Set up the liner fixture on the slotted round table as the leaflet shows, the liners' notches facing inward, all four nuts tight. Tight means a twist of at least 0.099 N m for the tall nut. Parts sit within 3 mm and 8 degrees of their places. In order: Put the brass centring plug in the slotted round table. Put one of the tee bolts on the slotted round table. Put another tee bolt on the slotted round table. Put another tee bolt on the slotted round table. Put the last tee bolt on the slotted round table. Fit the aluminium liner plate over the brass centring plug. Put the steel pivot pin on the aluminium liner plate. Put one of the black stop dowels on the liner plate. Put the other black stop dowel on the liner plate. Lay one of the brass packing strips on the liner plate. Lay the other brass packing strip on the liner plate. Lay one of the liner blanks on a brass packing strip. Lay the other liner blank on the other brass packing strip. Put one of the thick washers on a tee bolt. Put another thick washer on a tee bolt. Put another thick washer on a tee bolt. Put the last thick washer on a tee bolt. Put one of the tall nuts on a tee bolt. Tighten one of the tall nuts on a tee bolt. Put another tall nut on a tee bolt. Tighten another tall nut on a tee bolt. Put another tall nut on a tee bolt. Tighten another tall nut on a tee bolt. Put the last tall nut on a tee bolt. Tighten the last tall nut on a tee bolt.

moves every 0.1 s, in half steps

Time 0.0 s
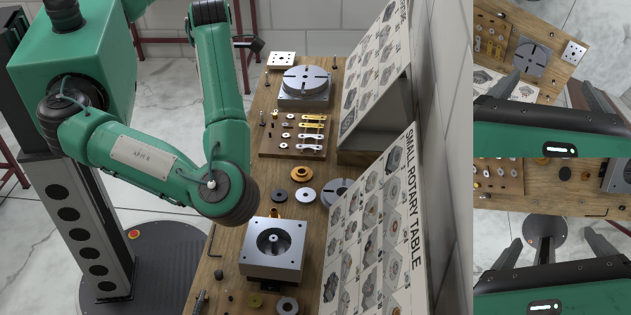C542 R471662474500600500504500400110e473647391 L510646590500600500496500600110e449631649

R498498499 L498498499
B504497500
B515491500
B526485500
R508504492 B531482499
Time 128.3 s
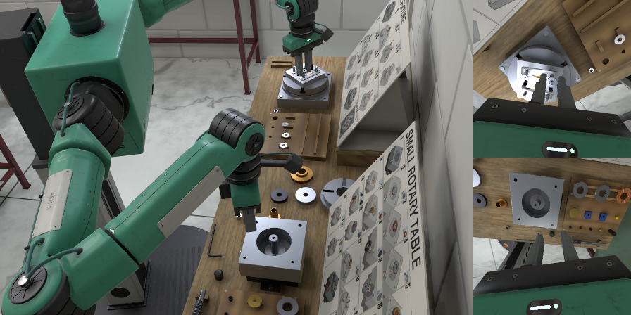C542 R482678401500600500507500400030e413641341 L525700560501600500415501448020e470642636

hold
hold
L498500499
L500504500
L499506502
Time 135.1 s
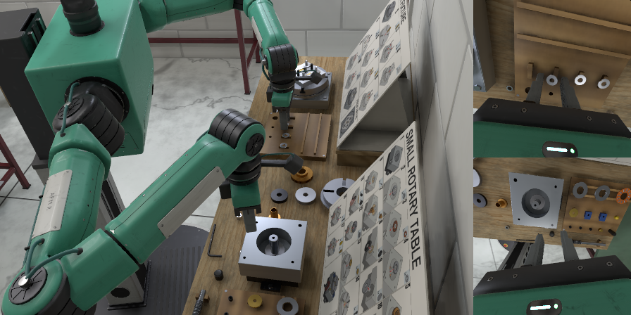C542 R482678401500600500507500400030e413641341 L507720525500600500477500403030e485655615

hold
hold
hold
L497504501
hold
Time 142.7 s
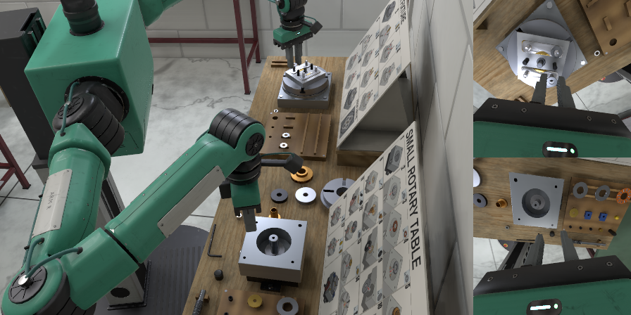C542 R482678401500600500507500400030e413641341 L519699570500600500415500448018e461642644

L499506502
L500508500
L500510500
L499510502
L497508501
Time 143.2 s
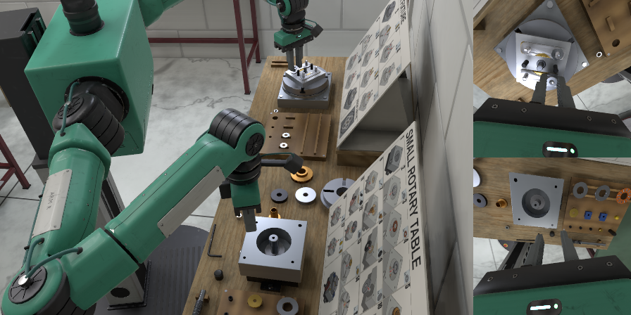C542 R482678401500600500507500400030e413641341 L519702570500600500415500448018e461643644

L497508501
L497510501
L497510501
hold
hold
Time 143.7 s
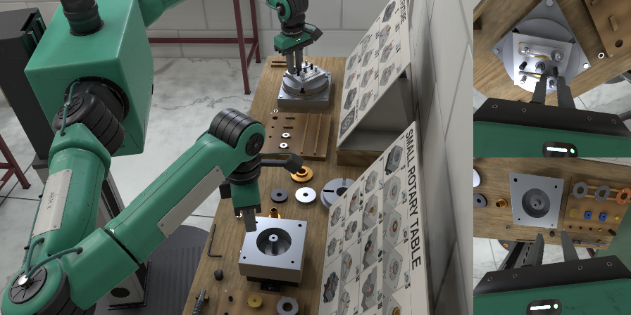C542 R482678401500600500507500400030e413641341 L519704570500600500415500448018e461644644

hold
L499498502500500500514
L499498502500500500510
hold
hold
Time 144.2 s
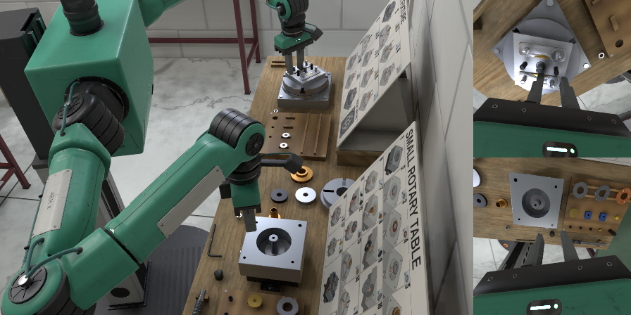C542 R482678401500600500507500400030e413641341 L519704570500600500415500448028e461644644

L496490500
L496472500
L494458493500498500500
Re504500500 L493454482500496500505e511476489
L489468460500486500500
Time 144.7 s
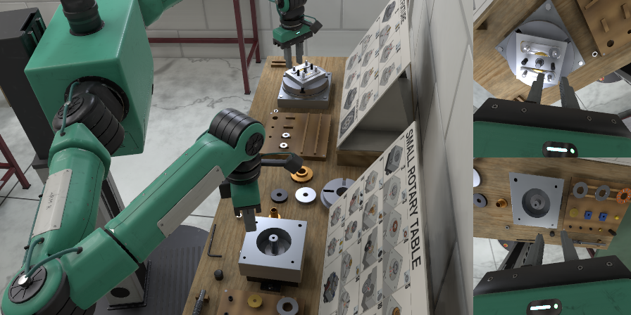C542 R482678401500600500507500400030e413641341 L518697568500600500415500447031e462640643

L483492434500474500500
L479512417500466500497
L479520413500464500500
L479524413500464500500
L477528412500462500500e553512438
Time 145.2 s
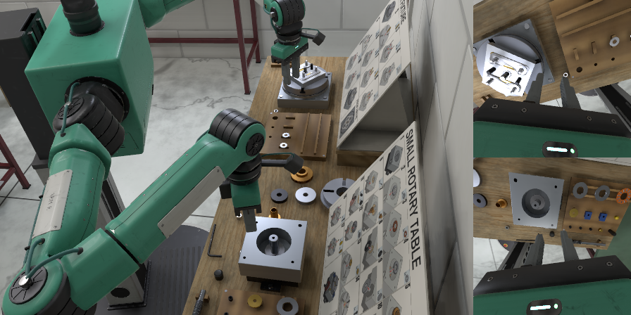C542 R482678401500600500507500400030e413641341 L514699550500600500432500427030e474641631

L477530416500462500500e548510438
L477530416500462500500e545514435
L475530415498464499500e542520431
L476528414498462499500e540522426
Re504498500 L479530421500466500500e534522430
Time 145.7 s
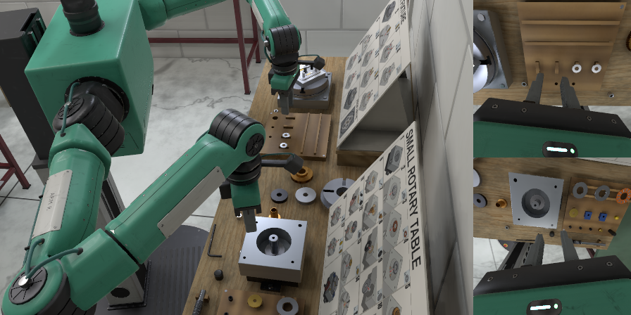C542 R482678400500600500507500400030e413640341 L509707526500600500461500408030e487645614

L482536436500474500500e527526442
L488536458498484499500e517522461
L493524480498492499500e508516477
L498516495e502512490
hold
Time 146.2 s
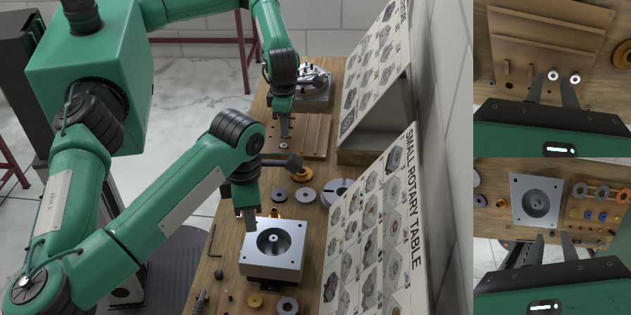C542 R482678401500600500507500400030e413641341 L507716513500600500478500402030e491650604

hold
hold
hold
L496508500
L496518500
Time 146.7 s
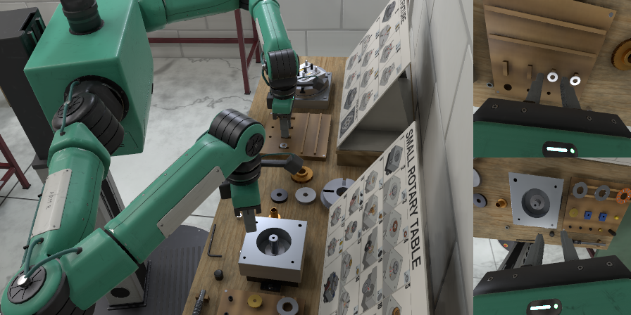C542 R482678400500600500507500400030e413640341 L506717513500600500478500403030e491650604

L496520500
L497516501
L497508501
hold
hold
L497498501500500500470
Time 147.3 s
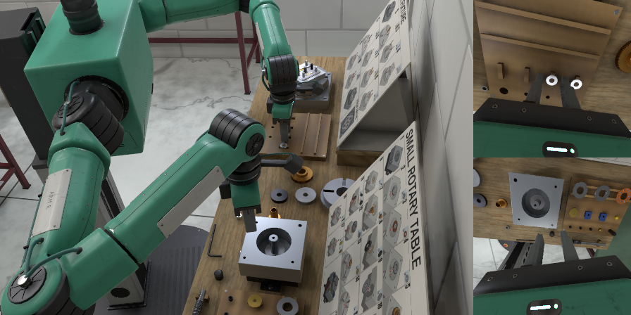C542 R482678401500600500507500400030e413640341 L506720513500600500478500403030e491653603

hold
hold
hold
hold
hold
L498484504
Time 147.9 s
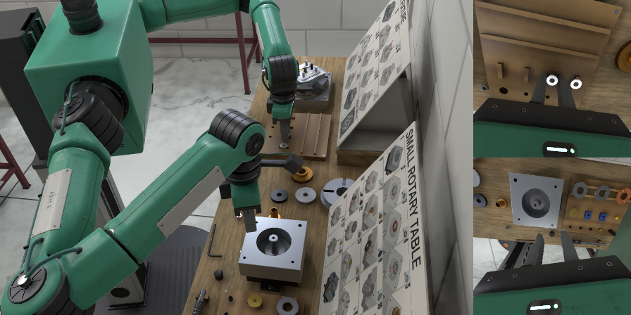C542 R482678401500600500507500400030e413640341 L506720512500600500478500403020e491653603

L501468509500502500500
L512456529500510500500
L524452551500518500500
L534456569500526500500
L538462575500534500500
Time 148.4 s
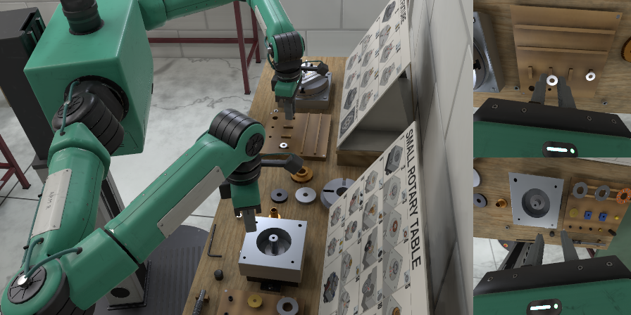C542 R482678401500600500507500400030e413640341 L511710522500600500466500406020e488646612

L540464578500536500500
L542464581500534500500
L540464585500534500500
L538466584500534500500
L542468581501536498500
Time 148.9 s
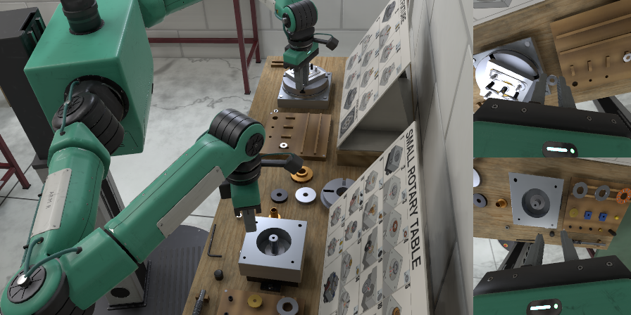C542 R482678401500600500507500400030e413640341 L522701544500600500437500422020e479642626

L543474577501536498500
L545476578500534500500
L541480576500532500500
L533494564501526498500
L524510550501516498500e488498512
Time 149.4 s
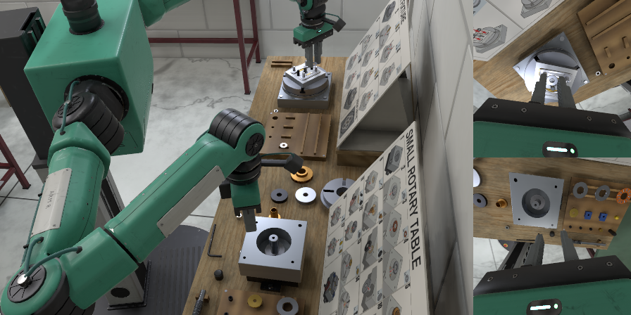C542 R482678401500600500507500400030e413640341 L533696565500600500416500445020e472640635

L514520528500508500500
L507518509
L499510502
hold
L497498501
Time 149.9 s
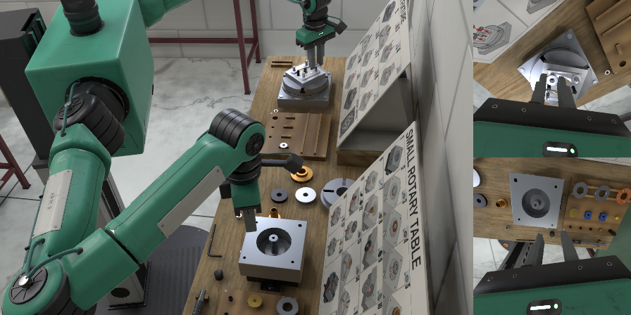C542 R482678401500600500507500400030e413641341 L535700567500600500415500447020e471641635

hold
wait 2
L497502501
L497504501
L497506501
L497508501
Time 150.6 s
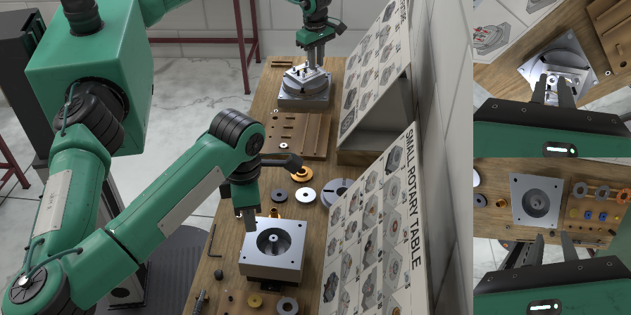C542 R482678401500600500507500400030e413641341 L535701567500600500415500447020e471641635

L497510501
L497510501
L497508501
L499508502
L499510502
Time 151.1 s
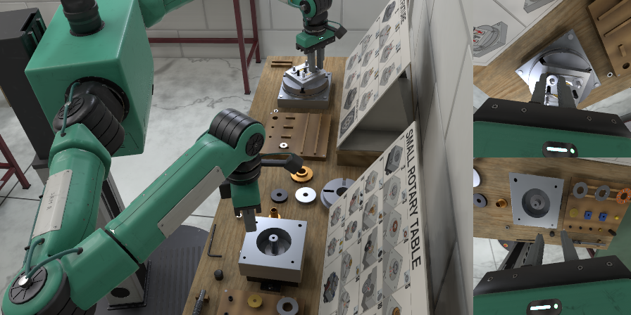C542 R482678401500600500507500400030e413641341 L535703567500600500415500447020e471642635

L497510501
L497506501
hold
hold
L497502501500500500515
L497502501500500500509
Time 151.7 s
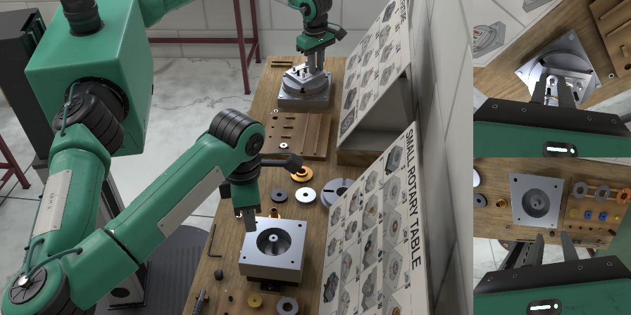C542 R482678401500600500507500400030e413641341 L535705567500600500415500447022e471643635

hold
hold
L499494502
L497478501
L496460494
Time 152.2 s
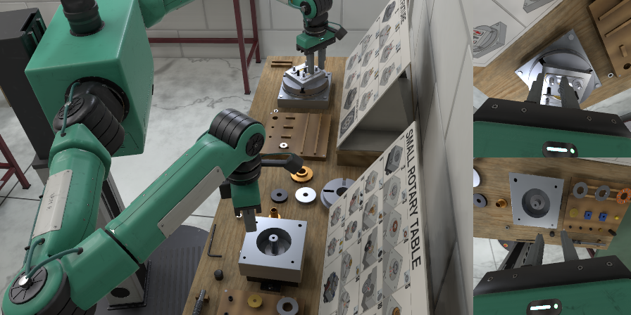C542 R482678401500600500507500400030e413641341 L535704567500600500415500447029e471642635

L491450485501498498500
L482460466501490498505
L470480444500482500500
L461502424499474502496
L457516412500468500500
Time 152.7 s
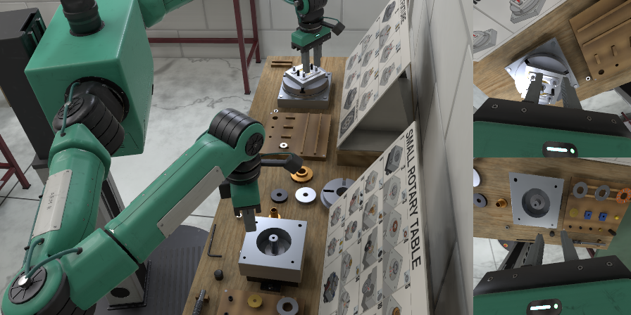C542 R482678401500600500507500400030e413641341 L529696555500600500422500437030e475640631

L453524410500466500500e535504454
Re504498500 L453526412500466500500
Re501492503 L452526414500466500500e536512446
L453526412498466499500
L449532415499466502500
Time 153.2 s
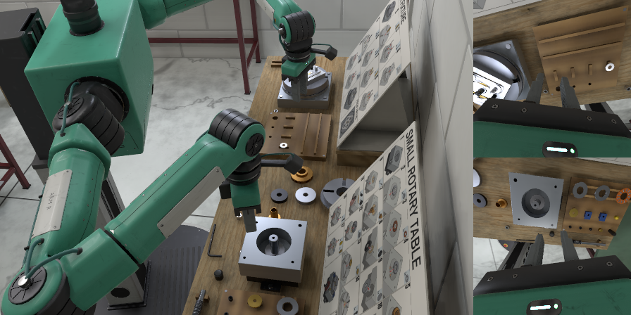C542 R482678400500600500507500400030e413641341 L519703533500600501443501418030e485642617

L452526419500466500500
L454526419500466500500
L456526420498466499500
L461528429498472499500
L470530444498482499500
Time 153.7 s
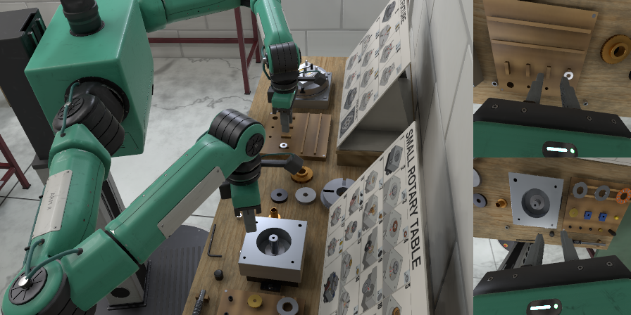C542 R482678400500600500507500400030e413641341 L507711509500600501473501404030e493648600

L479528463500490500500
L486524481
L496514494
L498506499
hold
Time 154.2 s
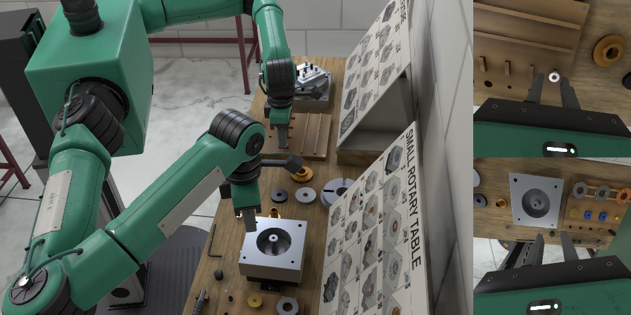C542 R482678401500600500507500400030e413641341 L504717503500600501478501403030e495651594

hold
hold
L496504498
L495512496
L497516497
L498516499
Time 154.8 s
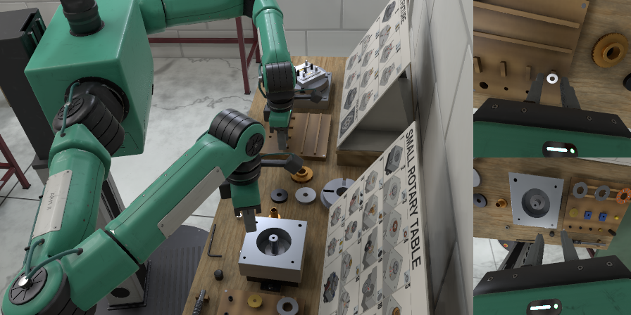C542 R482678400500600500507500400030e413641341 L504719502500600501478501403030e495652593

hold
hold
hold
L499500502498500499470
hold
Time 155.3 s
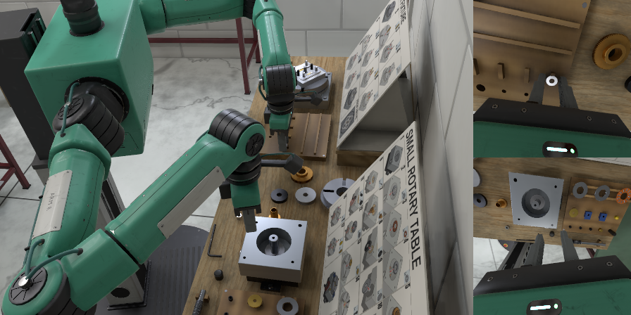C542 R482678400500600500507500400030e413641341 L504721502500600500478500403020e495653593

L497498503
hold
hold
hold
L501484503
L504470511500502500500
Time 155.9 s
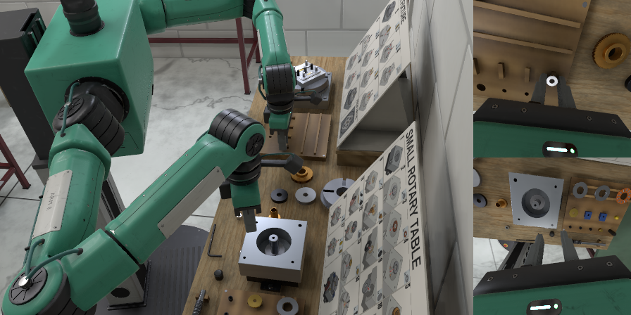C542 R482678401500600500507500400030e413641341 L504719502500600500478500403020e495653594

L510458537500508500500e494466530
L516452564500514500500e485464556
L525454585500522500500
L528462592500528500500
L529466595500530500500
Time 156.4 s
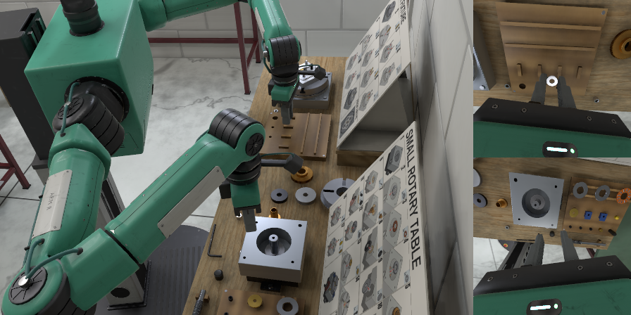C542 R482678401500600500507500400030e413641341 L509708519501600500462500407020e489645610

L528466592502532501500
L528466592502532501500
L530466593500530500500
L532468594500530500500
L533468597500530500500
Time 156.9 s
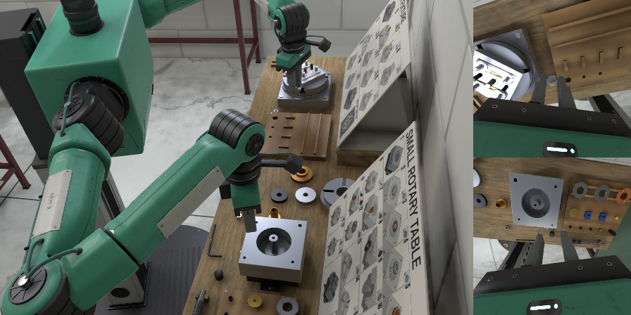C542 R482678400500600500507500400030e413641341 L516701541500600500440500420020e477641628

L532474598500530500500e456486551
L534482599501532498500e455486548
L533488597501530498500
L531492591502528501500
L522504575502520501500
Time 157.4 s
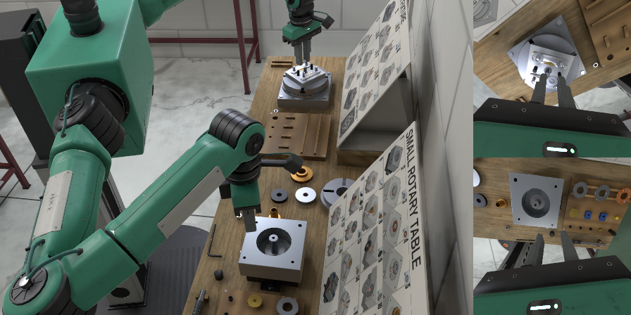C542 R482678401500600500507500400030e413642341 L525695567501600500420500440020e465639641

L518516555501512498500
L511520531
L504518511
L499510502500500500500
hold
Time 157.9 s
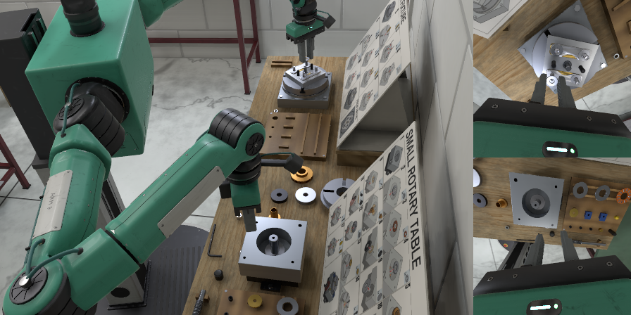C542 R482678401500600500507500400030e413642341 L528700577501600501415501447020e462641643

hold
hold
L498502499
L500504500
L500506500
L497506501
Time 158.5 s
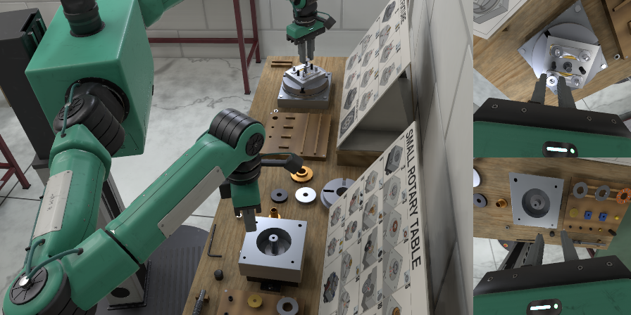C542 R482678401500600500507500400030e413642341 L529701577501600500415501447020e462641643

L497508501
L497508501
L497508501
L496508500
L497508501
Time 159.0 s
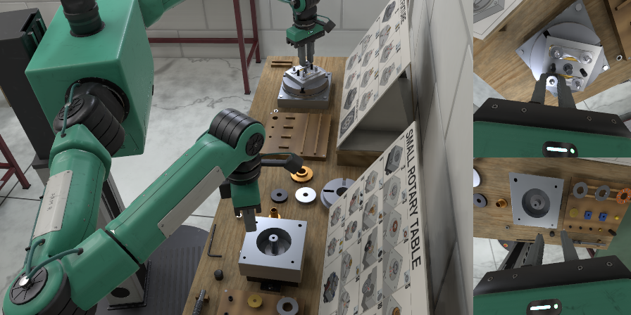C542 R482678401500600500507500400030e413642341 L528703577501600500415501447020e462642643

L498508499
hold
hold
hold
L497498501500500500514
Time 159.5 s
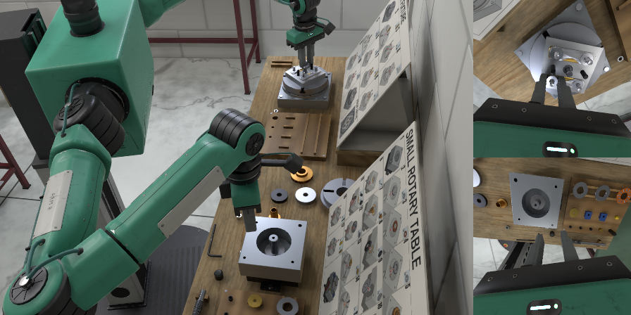C542 R482678401500600500507500400030e413642341 L528704577501600500415501447020e463643643

L497498501500500500509
hold
hold
L499490502
L501474503
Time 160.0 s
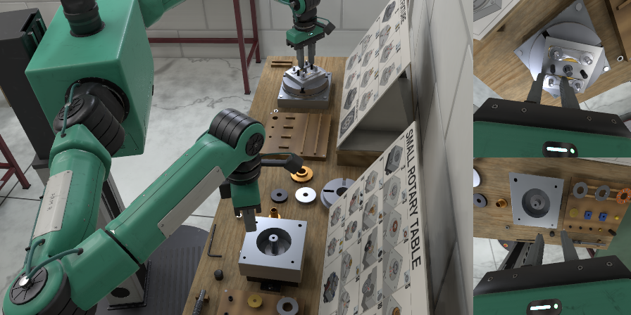C542 R482678401500600500507500400030e413642341 L528704577500600500415501447029e463643643

L496460498500494500495
L488454488500482500500
L477462477500462500500
L468480467500442500500e507488494
L465496461500428500500e511488489
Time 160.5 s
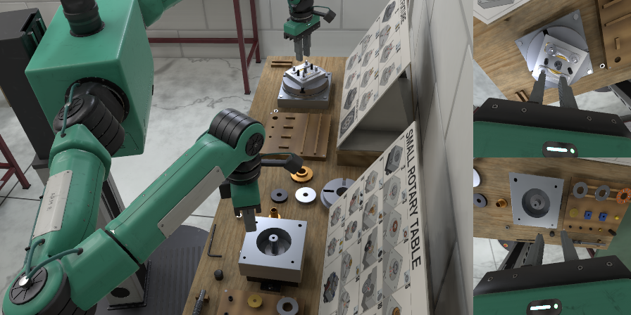C542 R482678401500600500507500400030e413641341 L525695572500600501433501426024e463639642

L463502460500424500500
L462506462500424500500
L461510464500424500500
L460516466498422499500
L461520468498422499500
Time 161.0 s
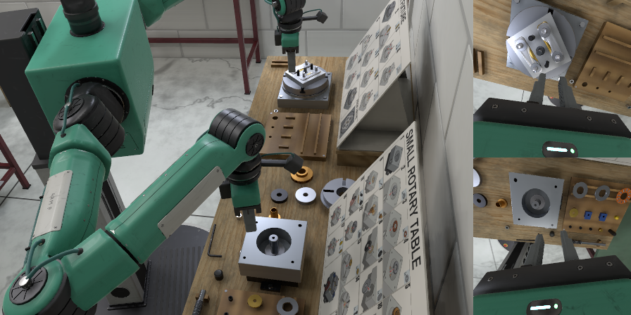C542 R482678401500600500507500400030e413641341 L515698562500600501497501400024e465639640

L463522469499422502500
L464524467499424502500e514510488
L466528468500424500500e514510488
L465530470500424500500e514512487
L468532473500422500500e514514487
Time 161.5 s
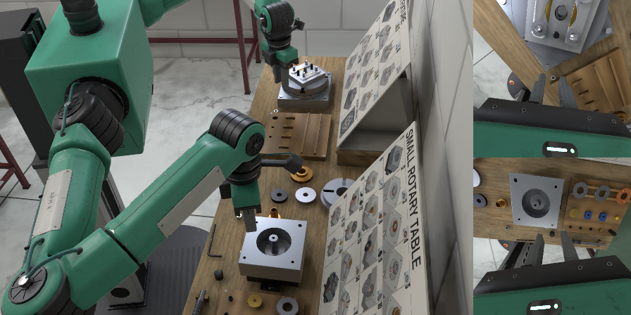C542 R482678401500600500507500400030e413641341 L506705553500600500563501423024e469642637

L473534476500422500500
L477542482498436499500
L483550488498458499500
L489550495500478500500
L494538499
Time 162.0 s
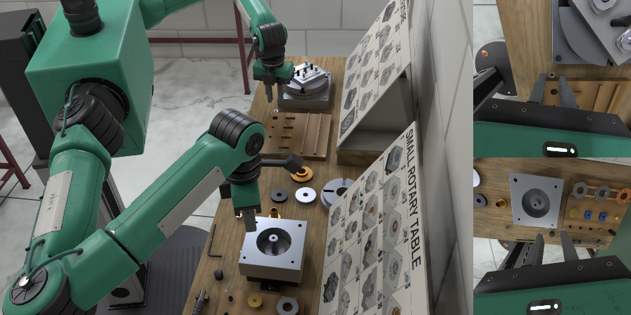C542 R482678401500600500507500400030e413642341 L501717548500600500592500461024e471649635

L497522501
hold
L497500501
hold
hold
L501510503
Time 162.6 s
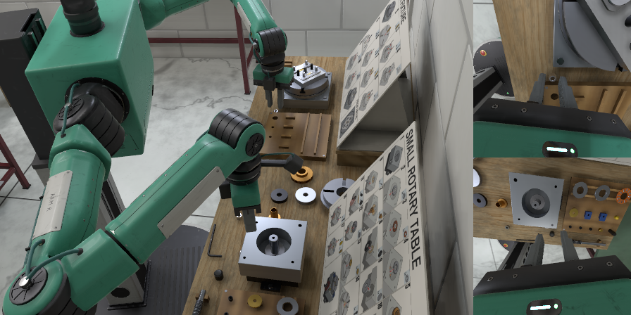C542 R482678401500600500507500400030e413642341 L501720548500600500592500462024e471650635

L502520501
L500522500
L499516502
hold
hold
